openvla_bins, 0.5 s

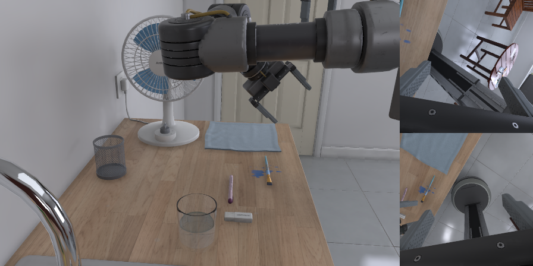R 335 -314 1088, 0 92 38, 77 -24 59, 110. L 234 -80 996, 71 60 37, 69 -71 -17, 110. Camera 507, 0 -92 -38

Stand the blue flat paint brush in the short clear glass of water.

128 128 128 128 128 128 255 141 123 141 109 147 201 255
